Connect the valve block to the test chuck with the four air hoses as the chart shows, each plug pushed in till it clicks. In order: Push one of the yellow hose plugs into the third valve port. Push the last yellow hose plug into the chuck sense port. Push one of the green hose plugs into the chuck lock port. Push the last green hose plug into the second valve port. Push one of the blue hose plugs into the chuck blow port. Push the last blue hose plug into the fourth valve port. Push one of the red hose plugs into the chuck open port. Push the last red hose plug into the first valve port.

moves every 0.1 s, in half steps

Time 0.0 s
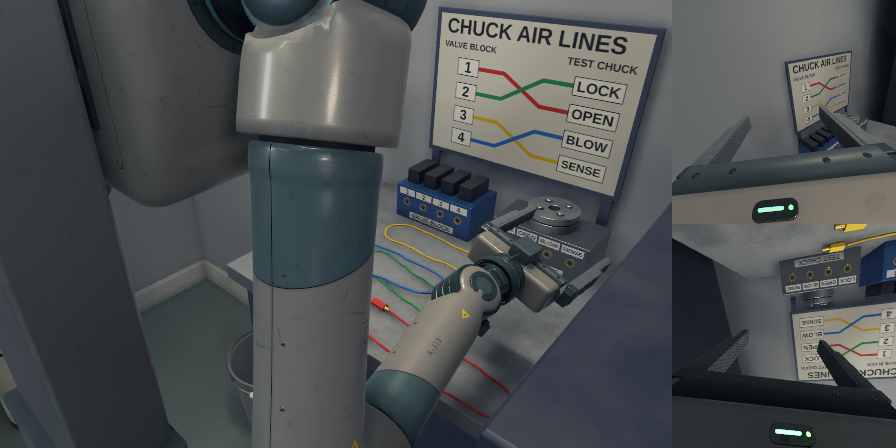C530 R594614433575507566438473574128e495610319 L493567544597507524524502403128e381604470

R500498497 L500498497
B497504500
B488513500
B478525500
B471534500
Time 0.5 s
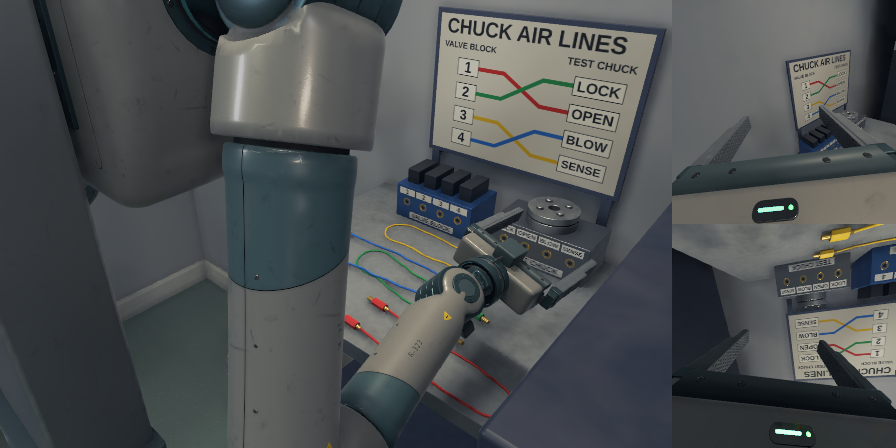C530 R586615433575507566438473574128e488610319 L485567544597508524524502403128e374604470

B468537500
B470534499
B478525499
B489513500
B498508500
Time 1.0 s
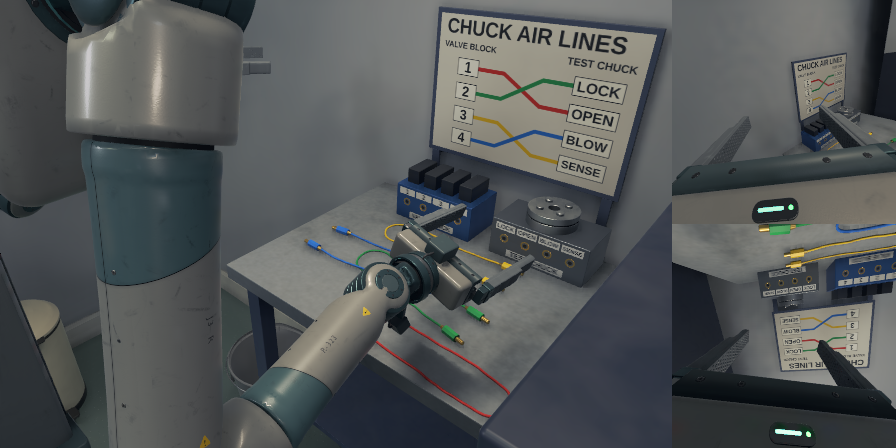C530 R566613434575507566438473574128e467610320 L464567545597507524524502403128e354604471

B500515500
B498529500
B496542500
B496552500
B495558500
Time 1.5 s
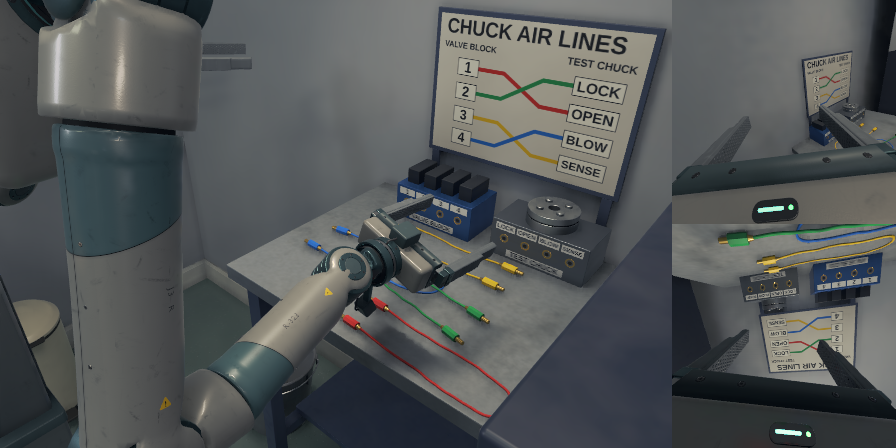C530 R550614447575507566438473574128e454610331 L449567558597507524524502403128e340604482

B495559499
B496554499
B497546500
B497536500
B498524500
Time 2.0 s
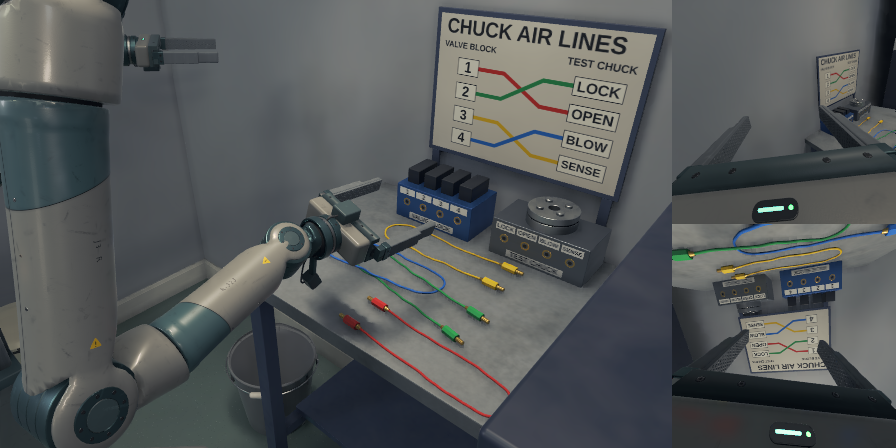C530 R531614463575507565438473574128e433610348 L430567575597507524524501403128e319604500

B499510500
hold
hold
hold
hold
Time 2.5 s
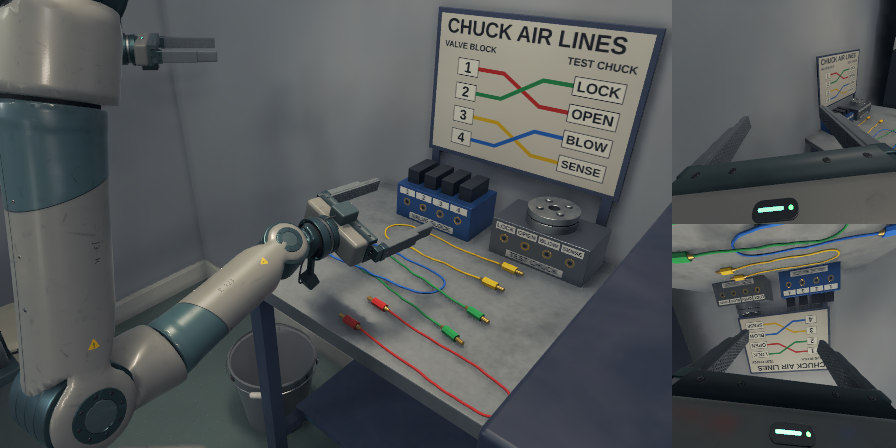C530 R531614463575507565438473574128e431610350 L430567574597507524524502403128e317604501

hold
hold
hold
hold
hold
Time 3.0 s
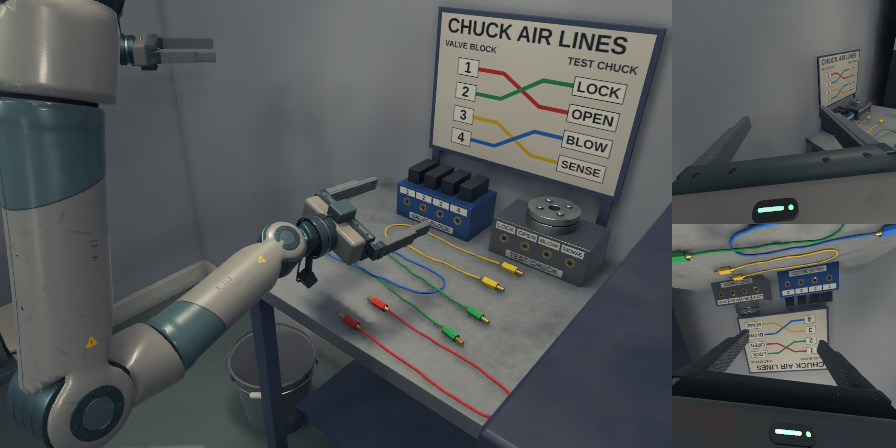C530 R530614463575507565438473574128e431610350 L429567575597507524524502403128e317604501

R504498498502502501500
R514498496503504503500
R531498494506510508500
R550498492511514512500e527510524
R570496490514520517500e537512533
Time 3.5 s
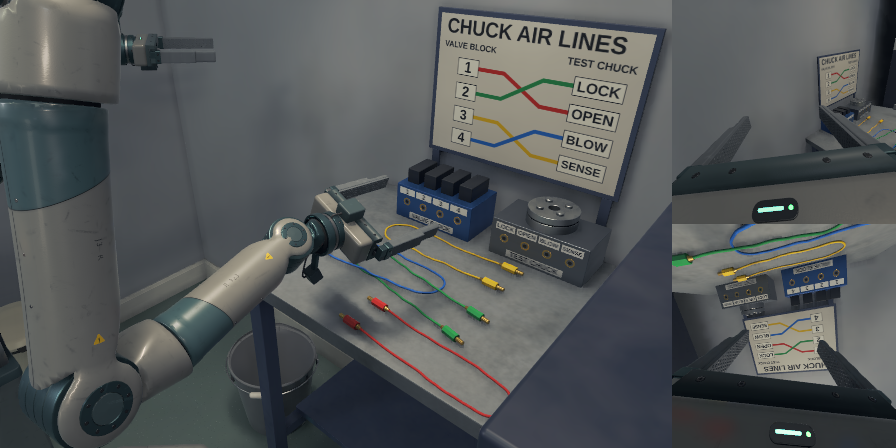C530 R536614463579508561444467576128e432611352 L429567575597507524524502403128e317604501

R588494484519528521500e547514544
R603490481525534523500e555514556
R616490476530540527500e561514565
R623486469536544529500e569512574
R630482464542548531500e575510582
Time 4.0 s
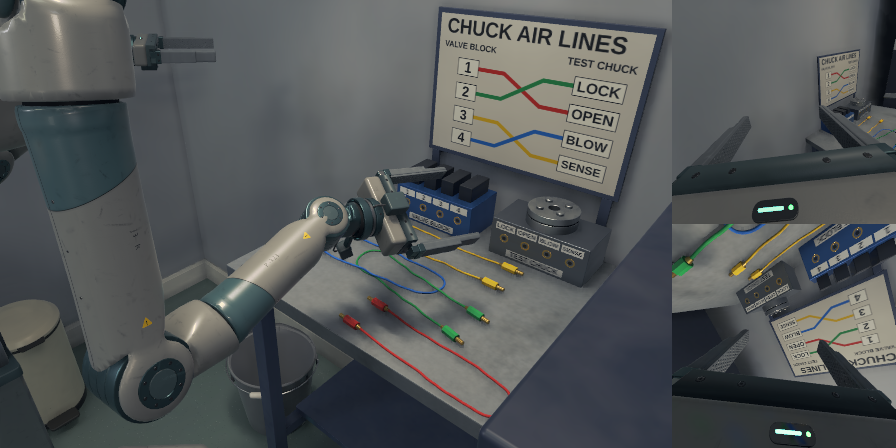C530 R558612459590513542472444578128e443614363 L429567575597507524524502403128e317604501

R630478461547552534500e583504588
R628476457552556535500e588498595
R622472455557560534500e591492600
R613470453560562534500e591486603
R602468454564564532500e593478604
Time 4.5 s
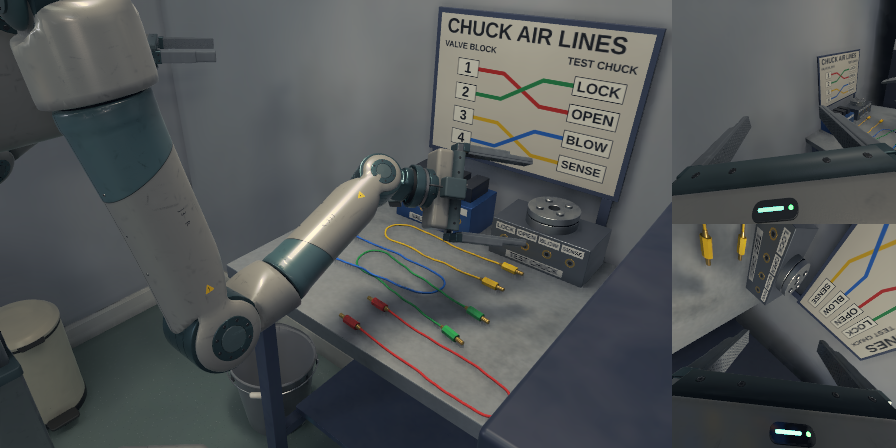C530 R584607450596525511516416552128e461614382 L429567575597507524524502403128e317604501

R588466458566564530500e594470603
R574464463566564530500e591462600
R562464468564562529500e588456598
R548464472561560527500e583452594
R535464479558558524500e577448586
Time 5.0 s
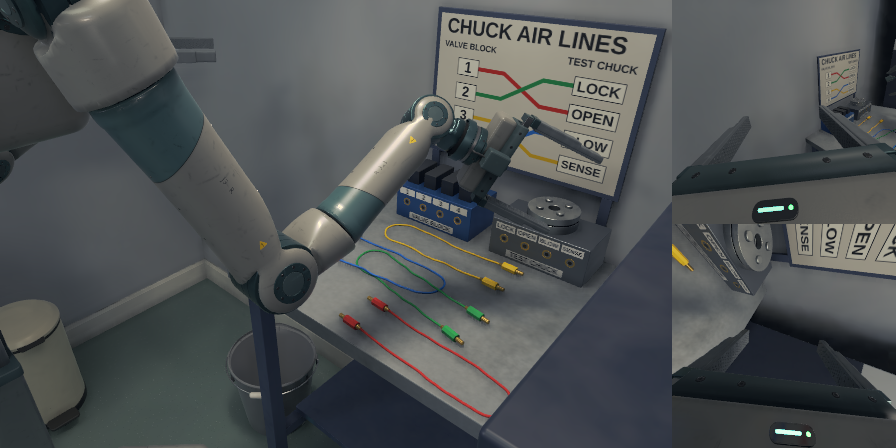C530 R599601444588546486546411496128e479606402 L429567575597507524524502403128e317604501

R525464485555556522500e572446580
R516466490550552521500e565446572
R509468495544546518500e559448564
R501470498539540516500e551452555
R499472502531534515500e543456545
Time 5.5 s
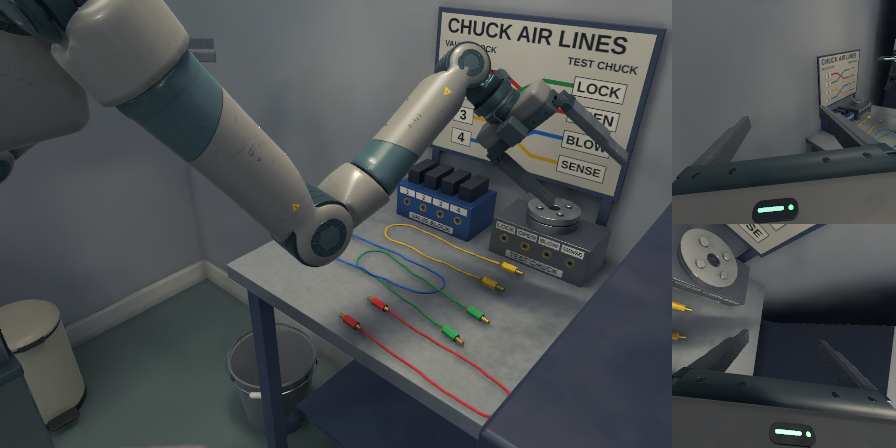C530 R602594443574563476548427452128e492596416 L429567575597507524524502403128e317604501

R497476500525528513500e535462536
R497480500518522510500e527470527
R497488500512514505500
R497492500506508502500
hold
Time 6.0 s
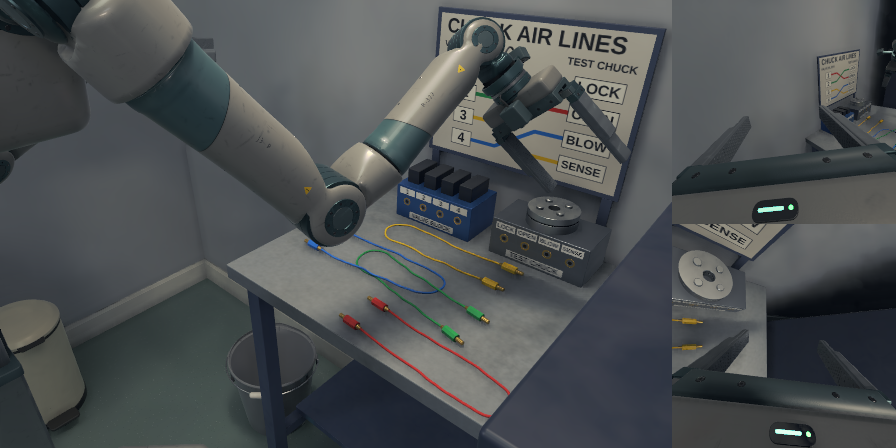C530 R601591443567570474544435438128e497591421 L429567575597507524524502403128e317604501

hold
hold
hold
R500498497
hold
R499496494
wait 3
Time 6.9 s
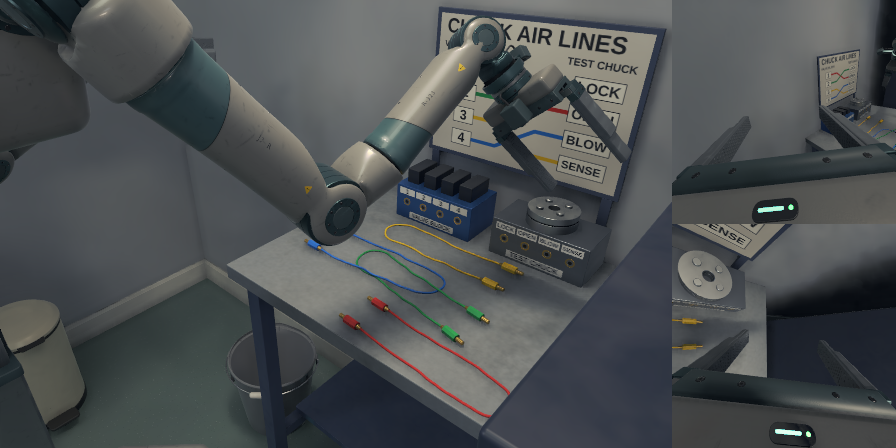C530 R601591443567570474544435438128e497591421 L429567575597507524524502403128e317604501

R491488508502514504460
R482480522503526505460
R474488535497538503460
R468508539488542498460
R468532539486544491460
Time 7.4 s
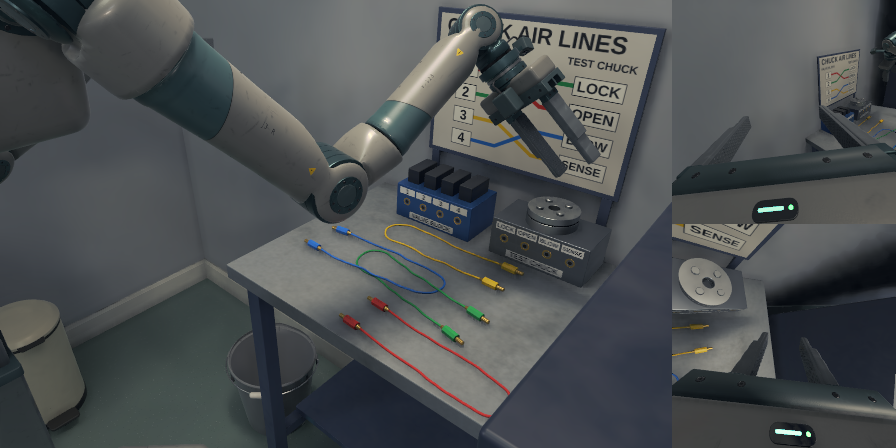C530 R598590448560571462534435432047e497585431 L429567575597507524524502403128e317604501

R471550538489546488483
R475566537497546485500
R479574535505546484500
R482574532515544481500
R484570529522542482500
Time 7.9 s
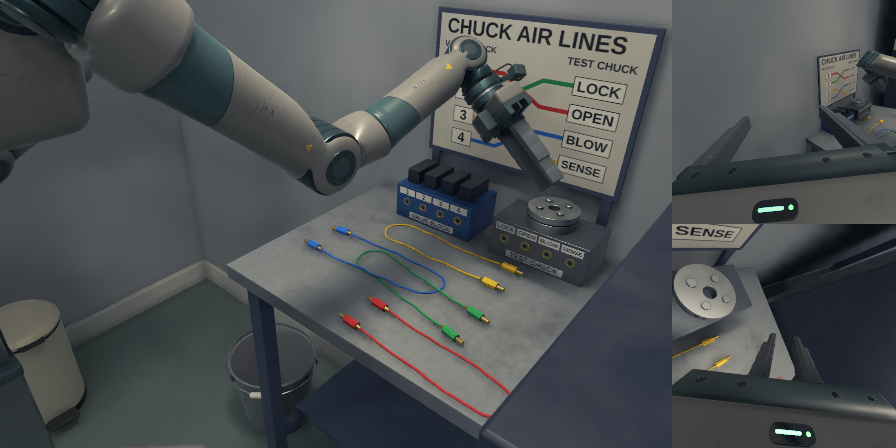C530 R594603456551564443503432427030e495579441 L429567575597507524524502403128e317604501

R487566528527540483500
R488564527530538483500
R490562525531536484500
R488560524533534485500
R491558524535534485500
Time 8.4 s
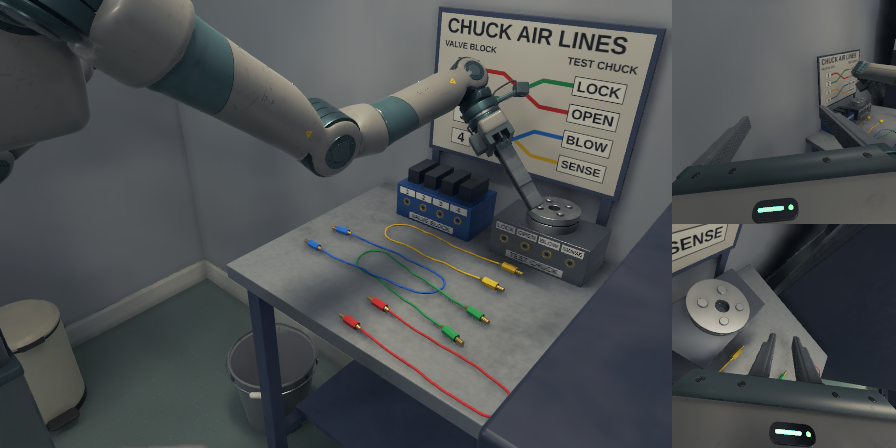C530 R591616461543570443474449418030e495574447 L429567575597507524524502403128e317604501

R492556522535534485500
R494556523537534486500
R494556523536532488500
R494560523539532488500
R494564523539532488500
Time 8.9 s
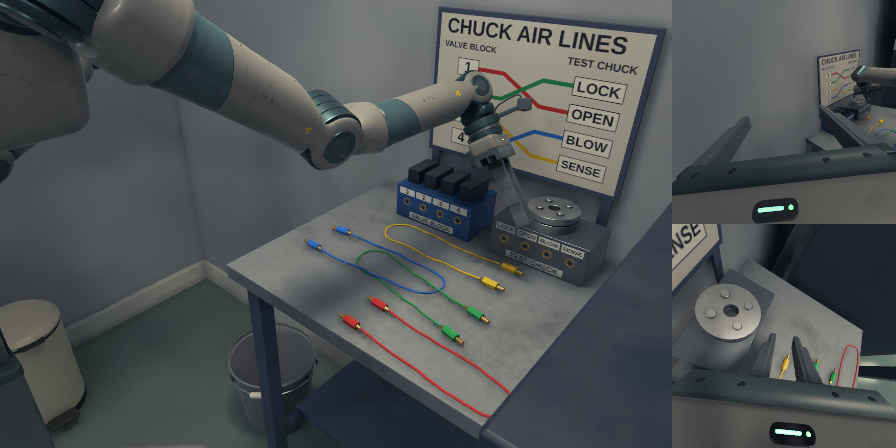C530 R590628467537579452450474417030e496573448 L429567575597507524524502403128e317604501

R492566522540532489500
R494568521539530490500
R493564518533524494500
R494556513525518495500
R496540507515512497500
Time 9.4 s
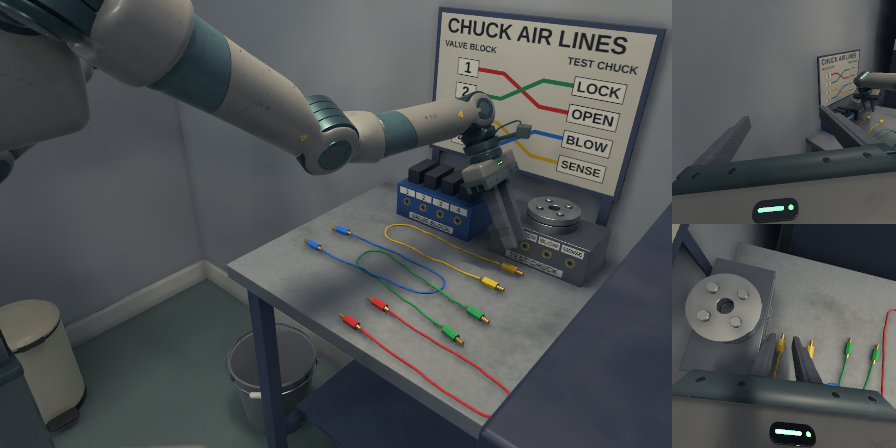C530 R589642471534587466433497426030e495574447 L429567575597507524524502403128e317604501

R497526503
hold
R498504499503500500500
hold
hold
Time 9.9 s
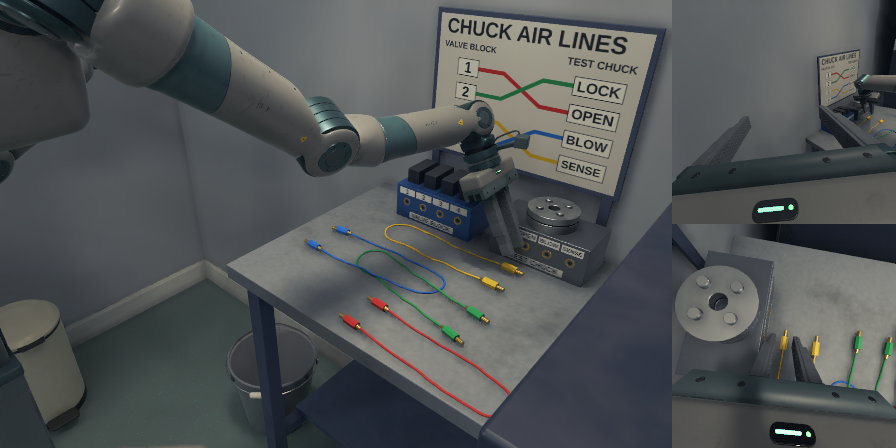C530 R589646472534588468431500427030e495575447 L429567575597507524524502403128e317604501

R500498497
hold
R498508496
R498524493500504500500
R496538492
R498544493500506500500
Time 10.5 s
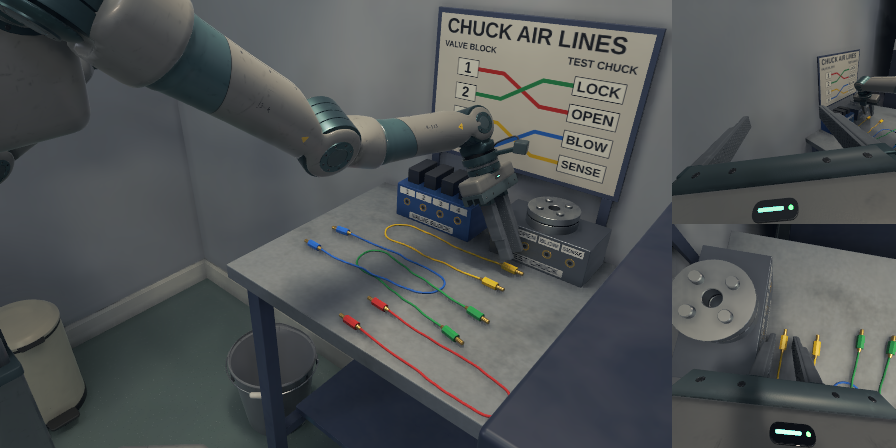C530 R588649471534588467430500428030e496574446 L429567575597507524524502403128e317604501

R499542494
R499532494
R498520496
R500508497
hold
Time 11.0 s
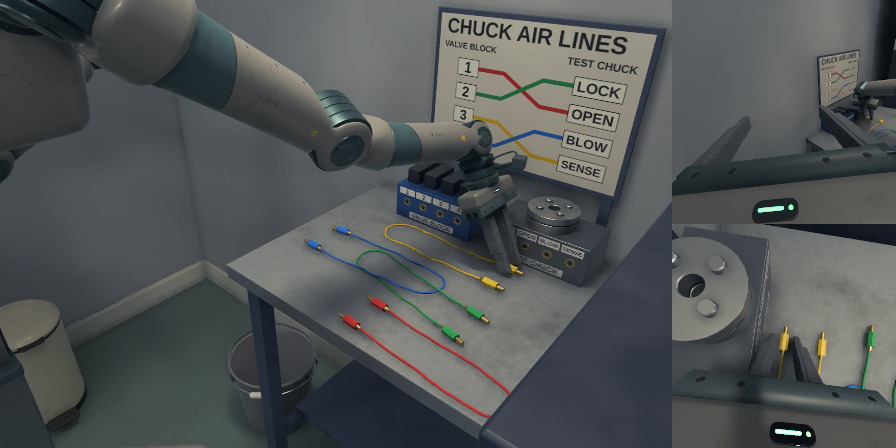C530 R589656471533588467429500429030e500572445 L429567575597507524524502403128e317604501

hold
hold
R498498496500500500470
hold
hold
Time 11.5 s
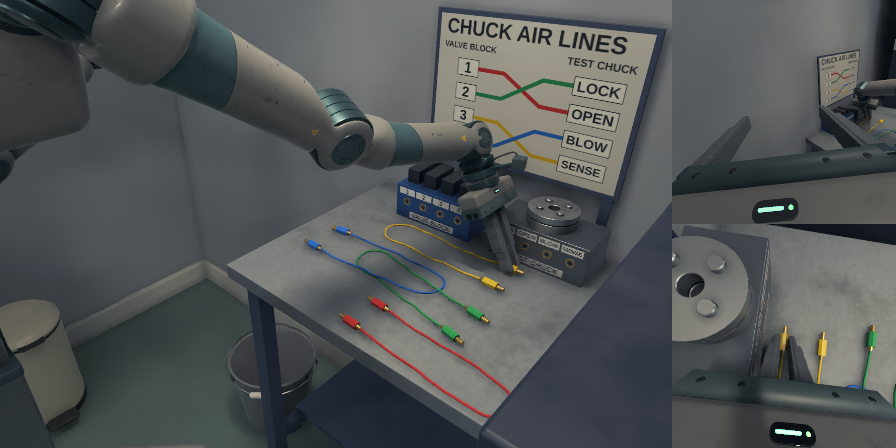C530 R589656471533588467429500429014e500571445 L429567575597507524524502403128e317604501

R497498497
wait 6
R493478496
R487460494500496500500
R481442492500486497500
R476432491498474496500
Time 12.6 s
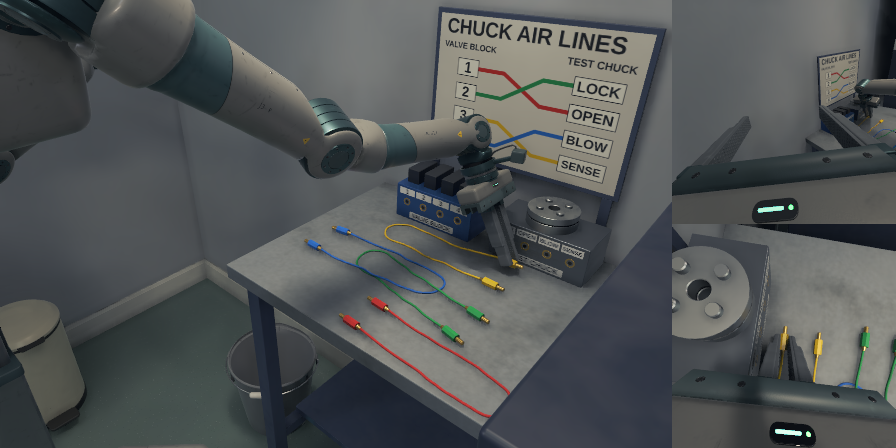C530 R587651471534588468431500428014e494576445 L429567575597507524524502403128e317604501

R473430488495464493500
R469432490495456493500
R464444494494454492500
R456456497494452492500
R445472504494452492500
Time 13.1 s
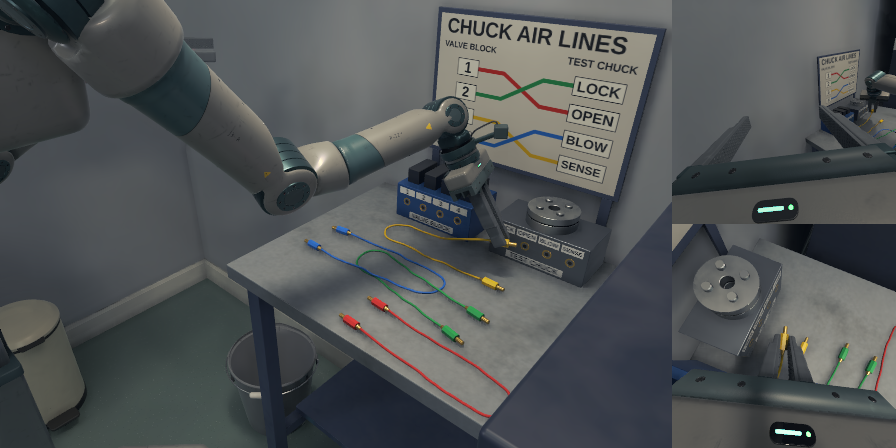C530 R581639470546586477455501411014e477591442 L429567575597507524524502403128e317604501

R440486510496452492500
R438494522496452492500
R442498530496452492500
R445498535499452492500e448538453
R450500539499452492500e468540438
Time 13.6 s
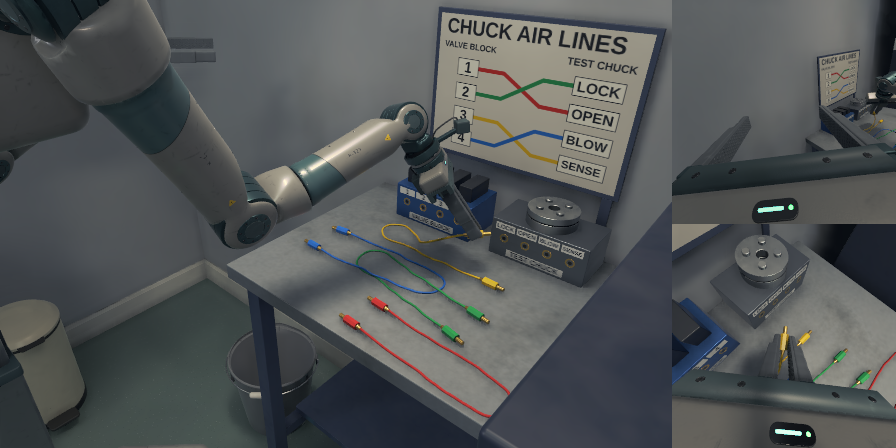C530 R569637475556582493488500401014e461601434 L429567575597507524524502403128e317604501

R452500543501452493500e479538434
R453502544501450493500
R452502546504450493500
R452500546504450493500
R452498546504452493500
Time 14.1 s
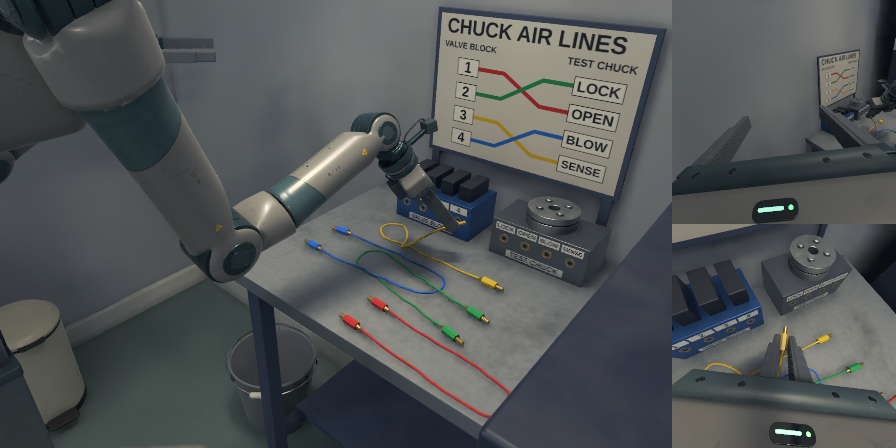C530 R559637484560579514522500403014e456608421 L429567575597507524524502403128e317604501

R453498544504452493500
R452498546504452493500
R455502546505452494500
R461510548505452494500
R468518549505452494500
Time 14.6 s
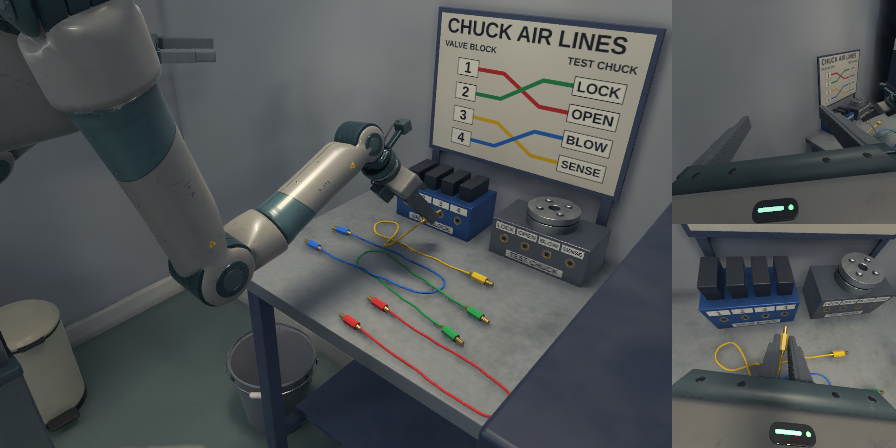C530 R549638494556575535554500416014e455611411 L429567575597507524524502403128e317604501

R485532544507456495500
R501544540507460495500
R518544535505474497500
R529534531
R525520526503494500500
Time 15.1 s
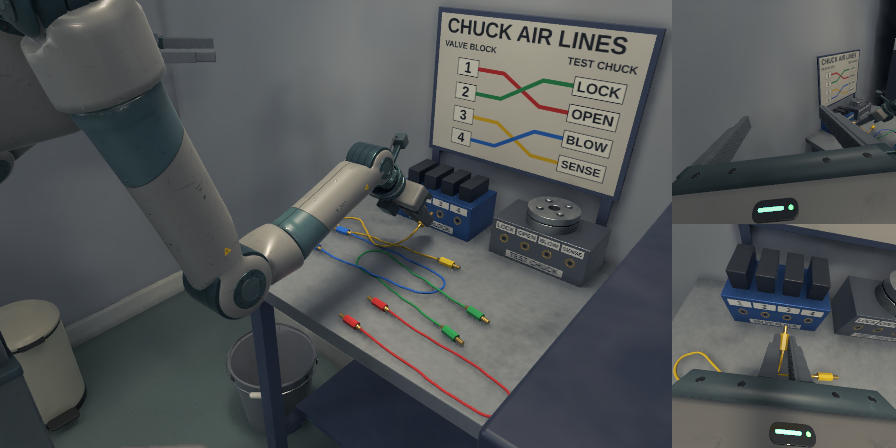C530 R550645503548572550572500431014e463611405 L429567575597507524524502403128e317604501

R519510518
hold
R505500504500500500500
R501498498
hold
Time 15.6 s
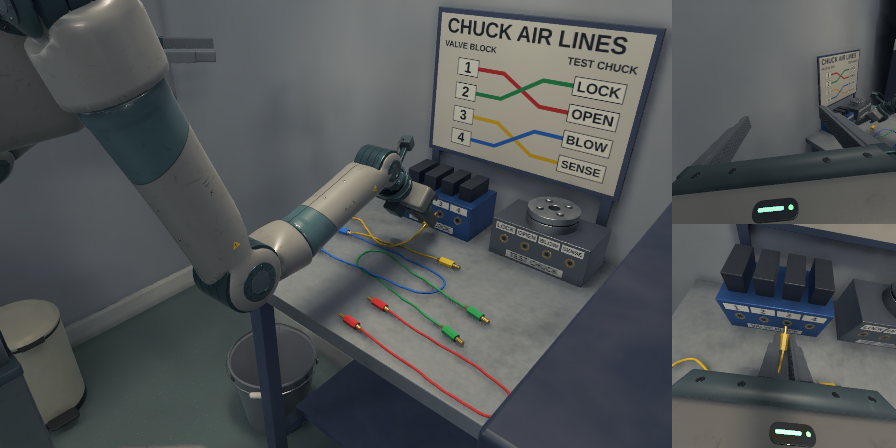C530 R552647506547572551573500432014e465610407 L429567575597507524524502403128e317604501

hold
hold
hold
R501498498
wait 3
R507498504
R515498510
R517498511
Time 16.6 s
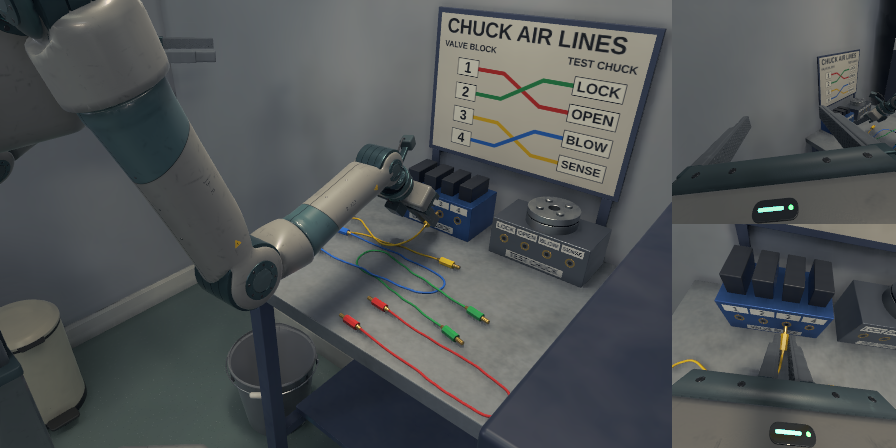C530 R553647507547572551573500432014e466610408 L429567575597507524524502403128e317604501

R512500507
R507500504
R509498505
R509498508
R512496510
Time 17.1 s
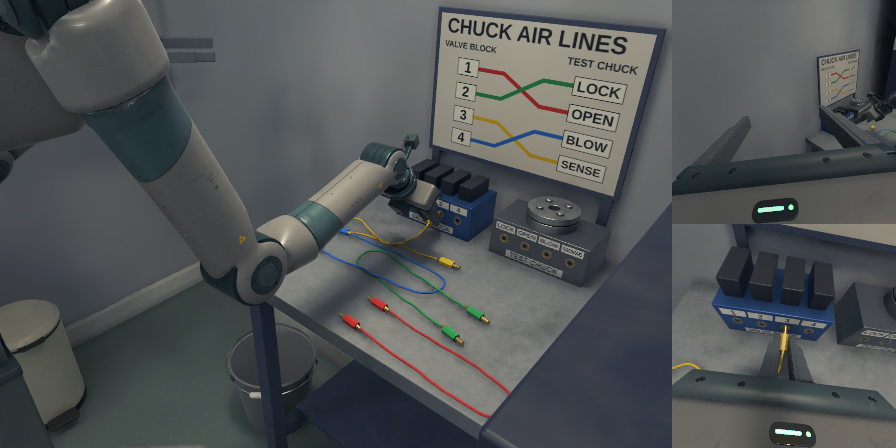C530 R554647508547573550573500432014e468609410 L429567575597507524524502403128e317604501

R515496513
R517496514
hold
hold
R512490507
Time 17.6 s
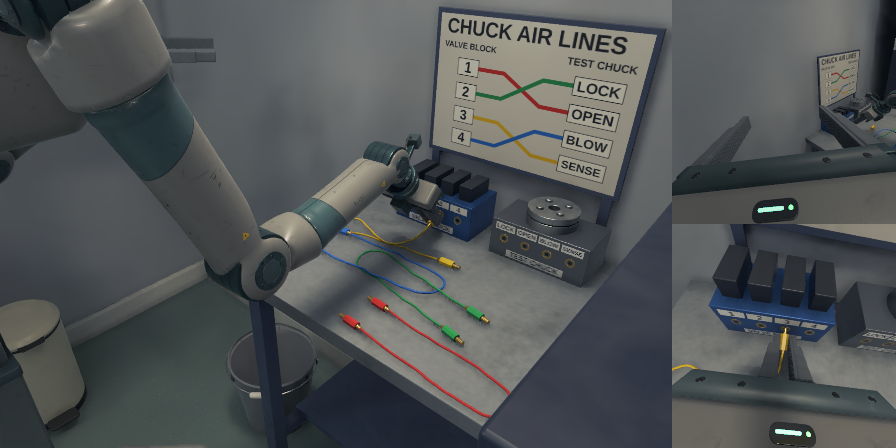C530 R555648509546574549573500432014e469608411 L429567575597507524524502403128e317604501

hold
hold
hold
R506490502
R501490496
R498488493
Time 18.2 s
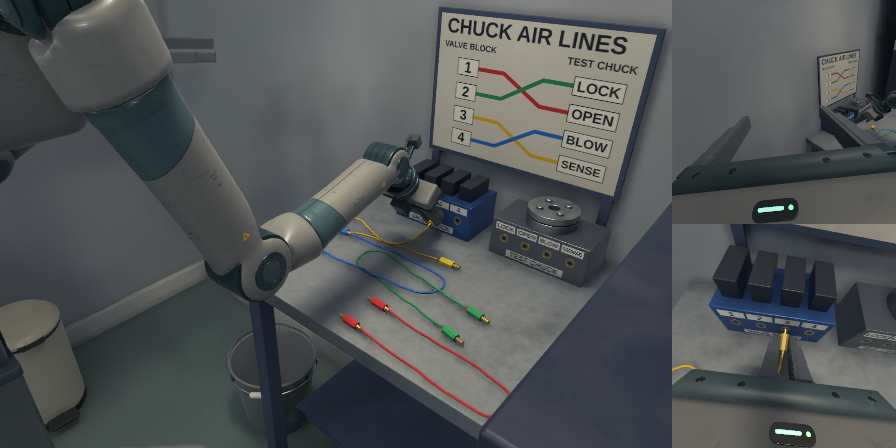C530 R555648509546574550573500432014e469608411 L429567575597507524524502403128e317604501

R495484491
R496482492
hold
R501484496
R503488500
